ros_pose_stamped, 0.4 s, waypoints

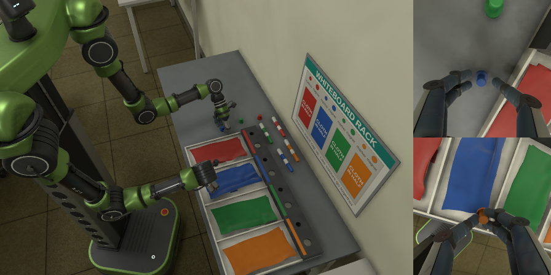R 479 19 87, 25 12 -96, 76 -64 12, 3, tips 0 -12 145, 12 11 146, -12 7 146. L 480 404 21, 0 -1 -100, 64 -77 1, 35, tips 0 26 146, 12 -26 146, -12 -25 147. Base. Camera 622 -603 1227, -14 60 -78, 99 15 -6
right_pose: {position: {x: 0.4793, y: 0.0192, z: 0.0868}, orientation: {x: 0.894, y: 0.425, z: 0.138, w: 0.000}}
right_gripper: {position: 0.0031}
right_thumb: {thumb_x: 0.0000, thumb_y: -0.0115, thumb_z: 0.1452}
right_index: {index_x: 0.0115, index_y: 0.0109, index_z: 0.1459}
right_middle: {middle_x: -0.0115, middle_y: 0.0065, middle_z: 0.1462}
left_pose: {position: {x: 0.4801, y: 0.4038, z: 0.0205}, orientation: {x: 0.940, y: 0.341, z: 0.000, w: 0.003}}
left_gripper: {position: 0.0347}
left_thumb: {thumb_x: 0.0000, thumb_y: 0.0264, thumb_z: 0.1456}
left_index: {index_x: 0.0115, index_y: -0.0256, index_z: 0.1465}
left_middle: {middle_x: -0.0115, middle_y: -0.0252, middle_z: 0.1465}
base: {forward: 0.0000, left: 0.0000, turn_left: 0.000}

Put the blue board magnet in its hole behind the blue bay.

right_pose: {position: {x: 0.4793, y: 0.0192, z: 0.0868}, orientation: {x: 0.897, y: 0.421, z: 0.136, w: 0.000}}
right_gripper: {position: 0.0000}
right_thumb: {thumb_x: 0.0000, thumb_y: -0.0039, thumb_z: 0.1426}
right_index: {index_x: 0.0115, index_y: 0.0016, index_z: 0.1417}
right_middle: {middle_x: -0.0115, middle_y: 0.0020, middle_z: 0.1438}
left_pose: {position: {x: 0.4802, y: 0.4038, z: 0.0198}, orientation: {x: 0.940, y: 0.341, z: 0.001, w: 0.003}}
left_gripper: {position: 0.0242}
left_thumb: {thumb_x: 0.0000, thumb_y: 0.0214, thumb_z: 0.1456}
left_index: {index_x: 0.0115, index_y: -0.0206, index_z: 0.1465}
left_middle: {middle_x: -0.0115, middle_y: -0.0202, middle_z: 0.1465}
base: {forward: 0.0002, left: -0.0002, turn_left: 0.000}
